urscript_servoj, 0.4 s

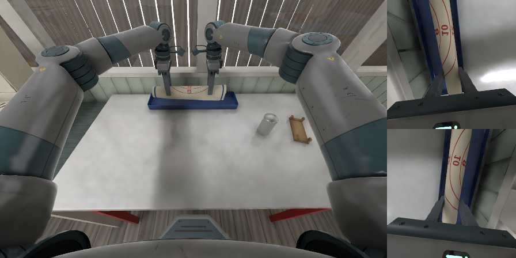R joints 101 12 -101 56 -77 89 -48, 764 -88 941, 0 0 -100, 100 1 0, 44. L joints 97 18 -91 61 95 -94 -46, 758 135 939, -1 0 -100, -100 -1 1, 44. Torso joints 614. Base. Head 0 49. Camera 135 1 1336, 66 0 -76, 0 -100 0
servoj([1.7572, 0.2046, -1.7573, 0.9746, -1.3418, 1.5490, -0.8343]) # right
rq_move(168) # right
servoj([1.6849, 0.3095, -1.5890, 1.0569, 1.6560, -1.6404, -0.8092]) # left
rq_move(168) # left
set_torso([0.614])
set_base([0.000, 0.000, 0.0000])
set_head([0.0002, 0.8509])

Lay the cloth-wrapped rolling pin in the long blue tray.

servoj([1.7563, 0.2032, -1.7564, 0.9699, -1.3408, 1.5479, -0.8349]) # right
rq_move(183) # right
servoj([1.6845, 0.3079, -1.5887, 1.0544, 1.6565, -1.6401, -0.8182]) # left
rq_move(184) # left
set_base([0.009, -0.005, 0.0002])
